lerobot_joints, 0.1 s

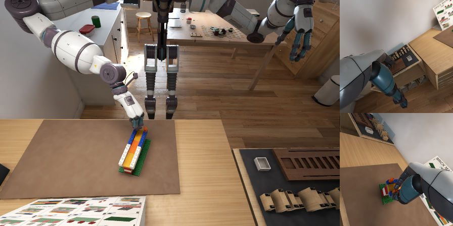R joints 93 54 -102 114 42 -43 45, 662 -146 123, 10 -3 -99, 82 56 6, 1, tips 21 43 153, 24 74 155, 9 55 82. L joints 9 60 45 127 71 -100 14, 454 544 412, 0 0 -100, -100 0 0, 119, tips 21 13 152, 30 -130 154, 6 -130 154. Torso joints 530. Base. Camera 1140 -51 748, -66 9 -74, 6 100 6
{"right_j1.pos": 93.4, "right_j2.pos": 54.4, "right_j3.pos": -101.7, "right_j4.pos": 114.1, "right_j5.pos": 42.1, "right_j6.pos": -43.0, "right_j7.pos": 44.8, "right_grip.pos": 1, "right_thumb_x.pos": 21.3, "right_thumb_y.pos": 42.8, "right_thumb_z.pos": 153.0, "right_index_x.pos": 24.0, "right_index_y.pos": 74.1, "right_index_z.pos": 154.9, "right_middle_x.pos": 8.9, "right_middle_y.pos": 55.1, "right_middle_z.pos": 82.1, "left_j1.pos": 8.6, "left_j2.pos": 59.5, "left_j3.pos": 44.8, "left_j4.pos": 127.0, "left_j5.pos": 70.9, "left_j6.pos": -100.3, "left_j7.pos": 13.8, "left_grip.pos": 100, "left_thumb_x.pos": 21.4, "left_thumb_y.pos": 13.5, "left_thumb_z.pos": 151.9, "left_index_x.pos": 29.9, "left_index_y.pos": -129.6, "left_index_z.pos": 153.6, "left_middle_x.pos": 5.7, "left_middle_y.pos": -130.1, "left_middle_z.pos": 154.5, "t1.pos": 530.1, "forward.pos": 0.0, "left.pos": 0.0, "turn_left.pos": 0.0}

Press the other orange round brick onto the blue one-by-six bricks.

{"right_j1.pos": 93.1, "right_j2.pos": 54.3, "right_j3.pos": -101.7, "right_j4.pos": 113.9, "right_j5.pos": 41.9, "right_j6.pos": -42.8, "right_j7.pos": 44.9, "right_grip.pos": 0, "right_thumb_x.pos": 21.3, "right_thumb_y.pos": 46.8, "right_thumb_z.pos": 152.0, "right_index_x.pos": 24.9, "right_index_y.pos": 70.0, "right_index_z.pos": 153.9, "right_middle_x.pos": 8.9, "right_middle_y.pos": 55.1, "right_middle_z.pos": 84.1, "left_j1.pos": 8.6, "left_j2.pos": 59.6, "left_j3.pos": 44.7, "left_j4.pos": 127.0, "left_j5.pos": 70.9, "left_j6.pos": -100.3, "left_j7.pos": 13.8, "left_grip.pos": 100, "left_thumb_x.pos": 21.4, "left_thumb_y.pos": 13.5, "left_thumb_z.pos": 151.9, "left_index_x.pos": 29.9, "left_index_y.pos": -129.6, "left_index_z.pos": 153.6, "left_middle_x.pos": 5.7, "left_middle_y.pos": -130.1, "left_middle_z.pos": 154.5, "t1.pos": 530.0, "forward.pos": 0.1, "left.pos": 0.0, "turn_left.pos": 0.0}
